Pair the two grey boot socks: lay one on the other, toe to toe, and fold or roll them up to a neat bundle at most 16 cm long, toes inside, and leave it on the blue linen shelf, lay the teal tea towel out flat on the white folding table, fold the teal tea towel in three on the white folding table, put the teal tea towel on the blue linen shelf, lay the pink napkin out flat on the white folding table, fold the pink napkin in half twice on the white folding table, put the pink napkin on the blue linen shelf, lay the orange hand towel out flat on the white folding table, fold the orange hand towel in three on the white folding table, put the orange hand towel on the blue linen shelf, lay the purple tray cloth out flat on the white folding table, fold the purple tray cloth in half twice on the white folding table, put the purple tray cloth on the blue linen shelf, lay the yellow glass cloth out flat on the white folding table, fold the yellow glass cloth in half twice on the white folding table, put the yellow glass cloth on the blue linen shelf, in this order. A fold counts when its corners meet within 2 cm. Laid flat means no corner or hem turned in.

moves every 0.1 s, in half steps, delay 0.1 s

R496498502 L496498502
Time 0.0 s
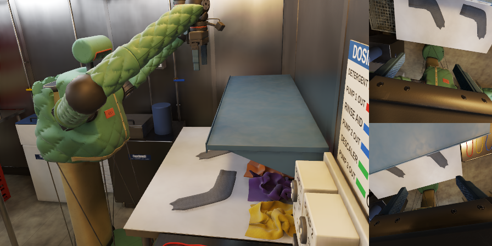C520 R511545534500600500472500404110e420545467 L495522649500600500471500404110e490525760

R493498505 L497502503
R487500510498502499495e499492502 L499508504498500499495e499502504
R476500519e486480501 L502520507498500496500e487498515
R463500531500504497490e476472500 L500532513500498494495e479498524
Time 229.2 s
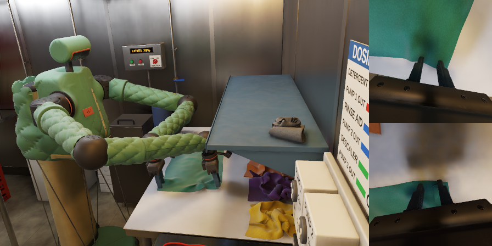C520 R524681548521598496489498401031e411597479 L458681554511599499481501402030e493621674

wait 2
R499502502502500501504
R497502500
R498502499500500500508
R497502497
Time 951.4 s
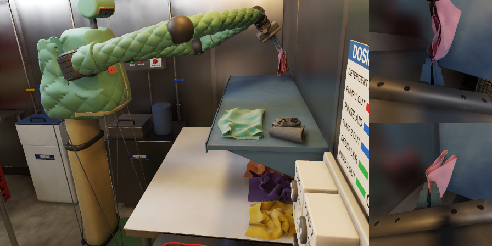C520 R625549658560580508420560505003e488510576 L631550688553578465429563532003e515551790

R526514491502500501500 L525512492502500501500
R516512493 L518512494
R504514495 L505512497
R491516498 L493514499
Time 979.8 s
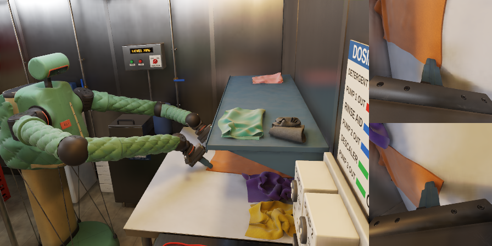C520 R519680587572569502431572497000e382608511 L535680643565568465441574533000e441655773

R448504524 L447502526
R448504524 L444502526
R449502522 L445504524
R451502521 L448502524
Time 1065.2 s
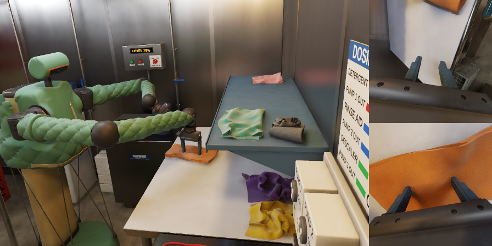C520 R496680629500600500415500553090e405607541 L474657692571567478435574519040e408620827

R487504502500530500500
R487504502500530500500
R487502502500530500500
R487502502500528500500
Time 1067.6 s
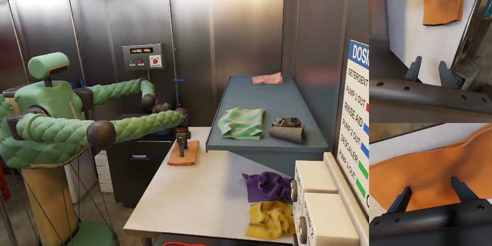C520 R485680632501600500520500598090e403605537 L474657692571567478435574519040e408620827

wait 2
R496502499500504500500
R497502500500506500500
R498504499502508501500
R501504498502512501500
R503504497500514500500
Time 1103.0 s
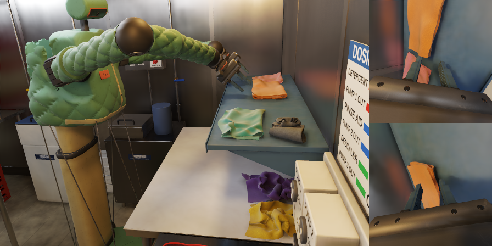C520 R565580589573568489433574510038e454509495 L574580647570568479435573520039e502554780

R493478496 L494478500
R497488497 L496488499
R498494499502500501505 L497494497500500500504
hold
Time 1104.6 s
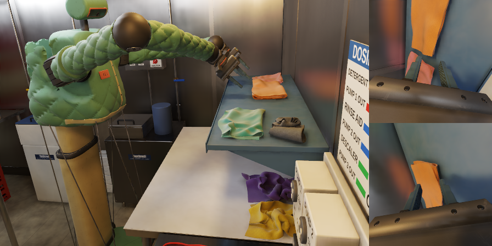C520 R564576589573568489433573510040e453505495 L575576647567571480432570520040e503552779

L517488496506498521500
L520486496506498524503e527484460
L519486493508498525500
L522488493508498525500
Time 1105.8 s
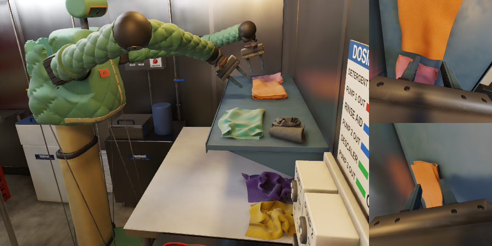C520 R564576589573568489433573510040e453505495 L590576644520598495405520523048e517545756

L518526494506498521500
L511524496504498517503
L503524497502498513500
L494526500502500507511
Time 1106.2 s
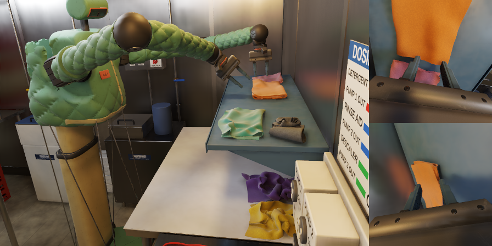C520 R564576589573568489433573510040e453505495 L595582643504600499403504522047e520546748

L489526501502500504500
L486524501502500504505
L489518501
L493510499
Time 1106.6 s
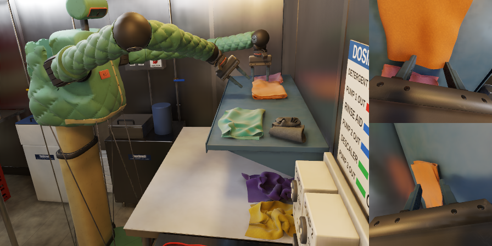C520 R564576589573568489433573510040e453505495 L593588644500600500402500522063e520549747

L496502499
hold
hold
hold
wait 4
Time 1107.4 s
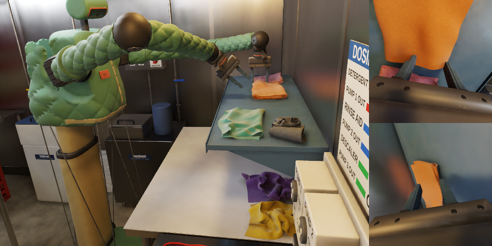C520 R564576589573568489433573510040e453505495 L593590644500600500402500522063e520550748

hold
L496498499
L496500499
L496502499
hold
L497500497
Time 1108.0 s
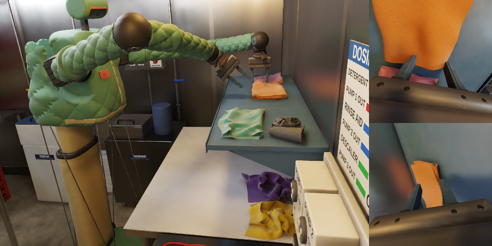C520 R564576589573568489433573510040e453505495 L593590644500600500402500522063e520550748

L497502497
hold
L494502500500500500505
L492502501
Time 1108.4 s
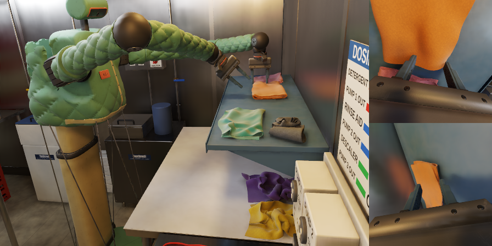C520 R564576589573568489433573510040e453505495 L593591644500600500402500522063e520551748

L487500500500500500509
L486498501
L486500501500500500504
L487500500
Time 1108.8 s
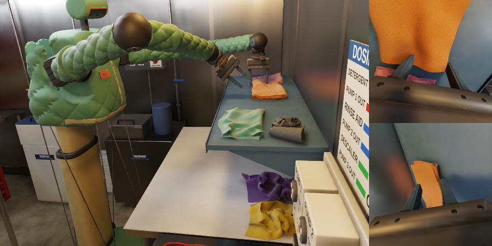C520 R564576589573568489433573510040e453505495 L591592645501600500402501522076e520551749

L487500500500500503504
L487500500
L484500500500500500505
L484500500
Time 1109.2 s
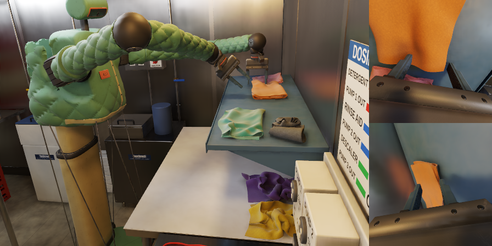C520 R564576589573568489433573510040e453505495 L589592645500600500402500522085e519552750

L486500501502500501504
L486500501
L486500501502500501504
L486500501
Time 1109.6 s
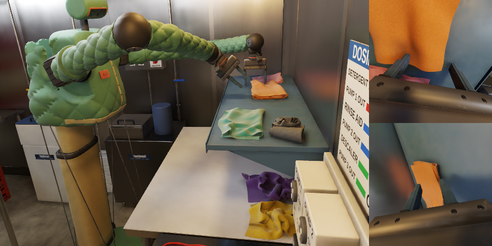C520 R564576589573568489433573510040e453505495 L587592645501600500402501522093e518552752

hold
L493500499
hold
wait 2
L498500499500500506496
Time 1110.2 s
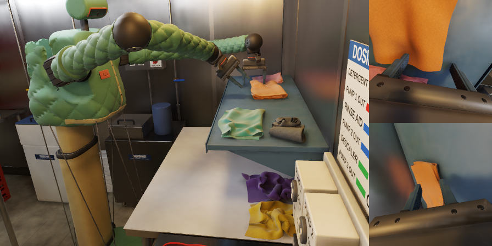C520 R564576589573568489433573510040e453505495 L585592645501600500402501522093e518552753

L498498499502500507487
L503498497502500510500
L504498495501500511480
L505498497502500510500
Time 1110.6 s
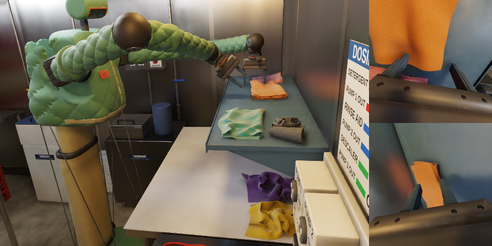C520 R564576589573568489433573510040e453505495 L586592645497600501402497522093e519552751

L505498497502500510476
L503500497502500510500
L503502497502500507490
L504502498503500505490
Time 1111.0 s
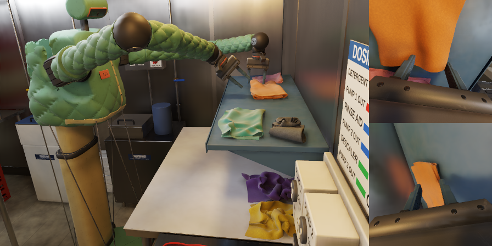C520 R564576589572568489433573510040e453505495 L588591645490600501403490521067e520552748

L504502498503500505496
L504502495502500504500
L504500495500500506495
L504500495
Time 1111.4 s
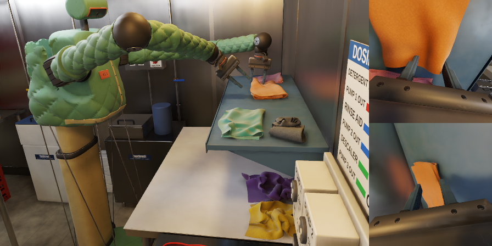C520 R564576589573568489433573510040e453505495 L589591645488599502403487521053e521552745

L504502498502502504497
L503502500
L501500498502500504500
hold
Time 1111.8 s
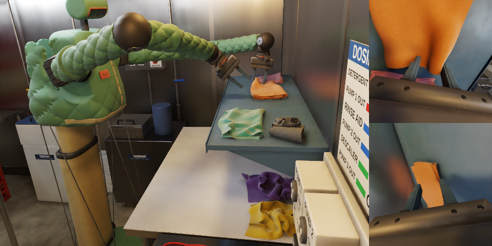C520 R564576589573568489433573510040e453505495 L591591644485599503404485522044e522552743

L497502497
hold
hold
L497502497500500500497
L497504497501500496500
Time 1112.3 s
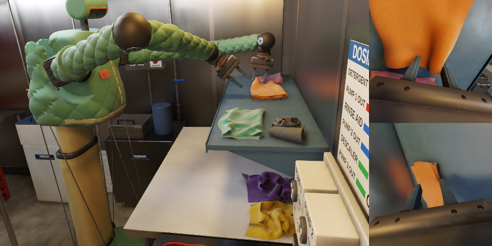C520 R564576589573568489433573510040e453505495 L591591644484599503404484522044e522552743

L497506497501500490496
L496504499499500486500
L496504499496500483500
L497504497497500482500
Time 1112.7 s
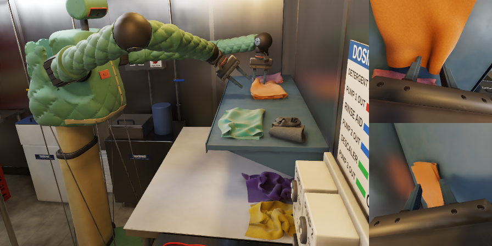C520 R564576589573568489433573510040e453505495 L591591644493600502403492522040e521552745

L498504499497500482500
L498504499496500483500
L497502497496500486500
L497502497498500490500
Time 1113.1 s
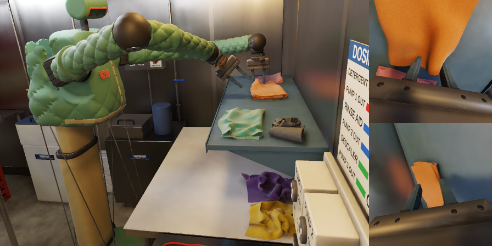C520 R564576589573568489433573510040e453505495 L592592644506600499403506522040e519553750

L498502499500500494500
hold
L496502499
hold
L496502499500500500505
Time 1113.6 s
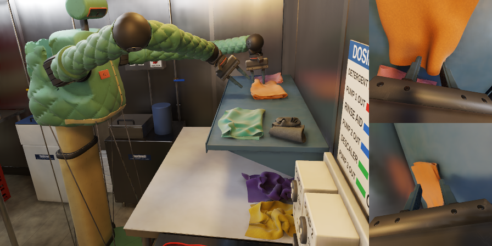C520 R564576589573568489433573510040e453505495 L592592644509600498403510521040e518553752

hold
L494502500502500501509
L492502501
L490502499502500501513
L490504499500500503500
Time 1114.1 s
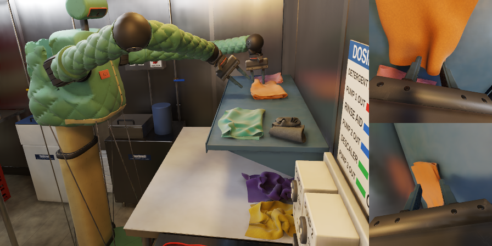C520 R564576589573568489433573510040e453505495 L591592644509600498403509521040e518553752

L492504501500500503504
L492502501
L493502499502500501504
L493502499
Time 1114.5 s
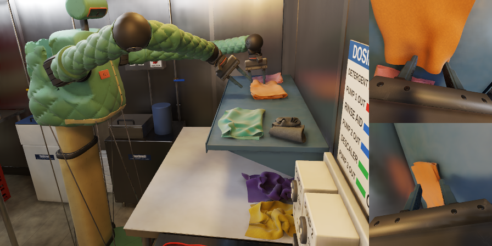C520 R564576589573568489433573510040e453505495 L590592644508600498403508521057e518553752

L493504499500500503504
L492504501
L492502501502500501503
L492502501
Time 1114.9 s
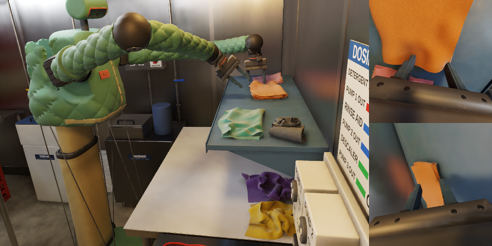C520 R564576589573568489433573510040e453505495 L589593644507600498403507521065e518553752

L493502499502500501500
L493504499
hold
L496502499
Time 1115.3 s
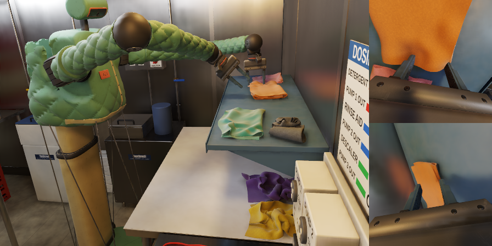C520 R564576589573568489433573510040e453505495 L588593645506600499402507521068e518553753

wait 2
R498498499500502500497 L496496499500500500505
R501498498500502500492 L494486500500500500504
R504498498 L494474500501500498500
R507496498500498500495 L494464500501500496497
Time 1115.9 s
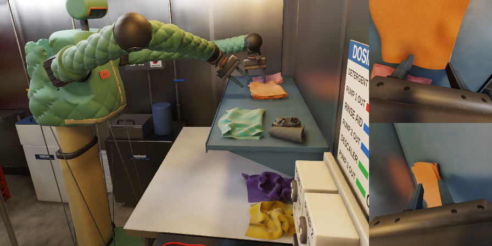C520 R565577589572568489433573510032e453505496 L588591645507600499402507521072e518553753

R507496498 L494464498500502494500
R510496498500500500494 L495466496497502492491
R517498499 L497472495496500486500
R523500498502500501494 L497476495497500482486
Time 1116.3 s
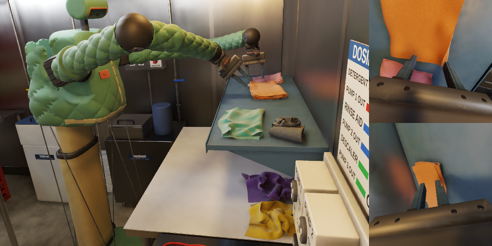C520 R568576589572568489432573510022e454506496 L588584645512599497403512522061e517551754

R528502498 L497478492495502478500
R529502496500502500495 L498480490492504475486
R529504496499502502500 L498484490494504474500
R529504496500500503500e526514525 L498486490494502474491
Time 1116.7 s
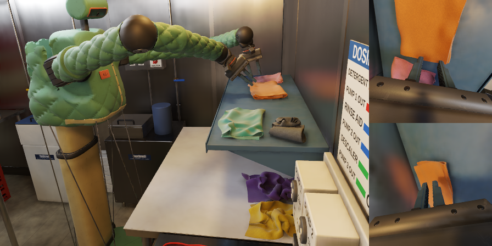C520 R575578589571569489432572511011e457507499 L588580643529595493407530522033e516550758

R527506496 L501492490494502474500
R520506496500500500497 L501498493494502476492
R518510494 L501504493494502476500
R517510496502500501500 L504508493492502475493
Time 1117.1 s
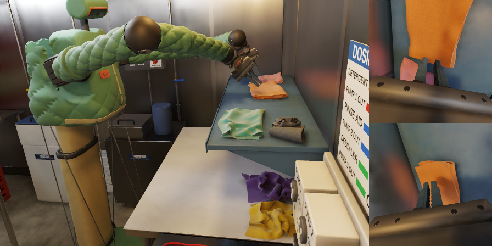C520 R581580588570570489431571510006e460508502 L589580642546588488415548522016e513551762

R517514496 L504516493492500475500e495518506
R517516496500500500494 L504518495494500476500
R515518497 L504516495495502478500
R511518499 L504516495496502480492
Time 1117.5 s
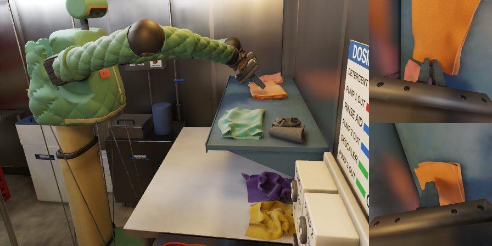C520 R585583588570571489430571511000e462511504 L591584641561577484425563520008e511554766

R507510498500500500500 L501510496496500486500
R503504497 L498504496497500492500
R500500497
hold
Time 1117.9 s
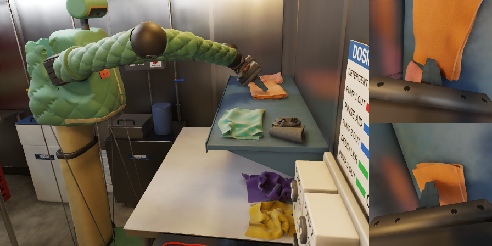C520 R587586588570571489430571511000e464513505 L592587640568571482431570518000e509557768

hold
R496498499
hold
R497500497 L500500497
R500504497 L503504497
R502506494 L504508495501500498500
